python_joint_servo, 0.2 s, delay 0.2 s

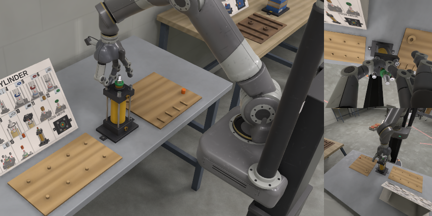R joints -31 35 -34 98 7 63 55, 620 60 226, 1 0 -100, 10 -99 0, 0, tips 0 -10 172, 30 98 174, 0 8 175, -30 99 174. Torso joints 830. Base. Camera -254 967 1101, 44 -65 -62, -78 -62 10
arm.servo_j([-0.550, 0.618, -0.592, 1.711, 0.122, 1.096, 0.962])
arm.gripper.move(0.000)
arm.move_thumb(0.000, -0.010, 0.172)
arm.move_index(0.030, 0.098, 0.174)
arm.move_middle(0.000, 0.008, 0.175)
arm.move_ring(-0.030, 0.099, 0.174)
torso.move(0.830)
base.move(0.000, 0.000, 0.000)

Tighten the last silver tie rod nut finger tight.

arm.servo_j([-0.549, 0.631, -0.589, 1.709, 0.131, 1.093, 0.972])
arm.gripper.move(0.001)
arm.move_thumb(0.000, -0.018, 0.175)
arm.move_index(0.030, 0.117, 0.163)
arm.move_middle(0.000, 0.013, 0.176)
arm.move_ring(-0.030, 0.117, 0.163)
